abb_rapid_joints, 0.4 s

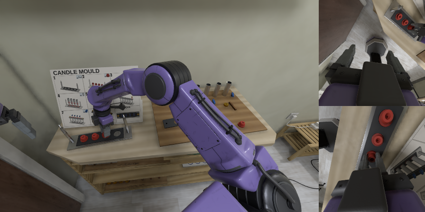R joints 123 -6 21 70 12 -62 -63, 586 -43 887, -3 19 -98, 99 15 0, 24. L joints 158 14 23 90 5 -90 49, 511 186 1106, 0 0 -100, 0 -100 0, 94. Torso joints 705. Base. Head -34 43. Camera 119 -46 1426, 60 -41 -69, -56 -83 0
T_ROB_R: MoveAbsJ [123.1,-5.6,21.4,69.5,12.1,-62.3,-62.6], vmax, fine, tool0;
T_ROB_R: g_MoveTo 23.6;
T_ROB_L: MoveAbsJ [157.8,13.9,23.0,89.6,5.1,-89.7,49.4], vmax, fine, tool0;
T_ROB_L: g_MoveTo 94.0;
Set_torso [705.1];
Set_base [0.0,0.0,0.0];
Set_head [-34.1,43.4];

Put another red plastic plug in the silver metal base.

T_ROB_R: MoveAbsJ [123.2,-11.0,18.5,67.4,10.4,-64.5,-57.8], vmax, fine, tool0;
T_ROB_R: g_MoveTo 13.6;
T_ROB_L: MoveAbsJ [157.6,13.9,23.0,89.3,5.1,-89.7,49.4], vmax, fine, tool0;
